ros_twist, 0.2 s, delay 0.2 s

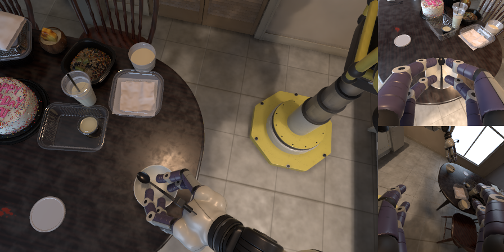R 557 54 364, -7 86 -50, 85 31 42, 202, tips 29 -117 235, 29 116 235, -29 116 235, -29 -116 235. L 564 810 165, 73 -13 -68, -18 -98 0, 23, tips 29 25 234, 29 -24 234, -29 -24 234, -29 24 234. Camera 499 847 946, 10 -32 -94, -91 -42 5

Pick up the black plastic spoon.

right_twist: {linear: {x: 0.000, y: 0.000, z: 0.000}, angular: {x: 0.00, y: 0.00, z: 0.00}}
right_gripper: {position: 0.202}
right_thumb: {thumb_x: 0.000, thumb_y: 0.000, thumb_z: 0.000}
right_index: {index_x: 0.000, index_y: 0.000, index_z: 0.000}
right_middle: {middle_x: 0.000, middle_y: 0.000, middle_z: 0.000}
right_ring: {ring_x: 0.000, ring_y: 0.000, ring_z: 0.000}
left_twist: {linear: {x: 0.008, y: -0.002, z: -0.023}, angular: {x: 0.00, y: 0.00, z: 0.00}}
left_gripper: {position: 0.026}
left_thumb: {thumb_x: 0.000, thumb_y: 0.000, thumb_z: 0.000}
left_index: {index_x: 0.000, index_y: 0.000, index_z: 0.000}
left_middle: {middle_x: 0.000, middle_y: 0.000, middle_z: 0.000}
left_ring: {ring_x: 0.000, ring_y: 0.000, ring_z: 0.000}
